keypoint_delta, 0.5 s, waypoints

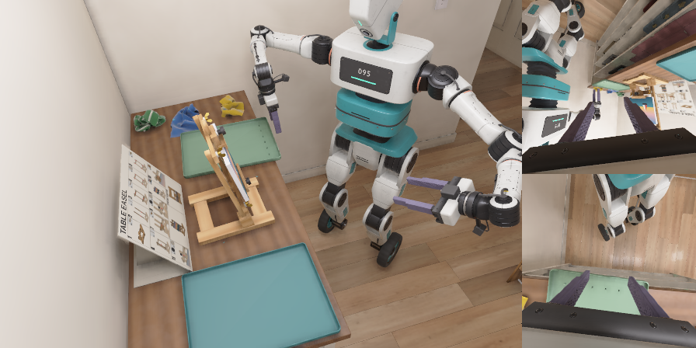R -17 946 1306, 13 99 2, 20 -1 -98, 90. L 354 806 738, -63 38 68, -65 22 -73, 70. Base. Camera 1042, -6 69 72, 100 9 0

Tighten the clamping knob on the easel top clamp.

R498556521516496507518499507 L500500500 B500500500
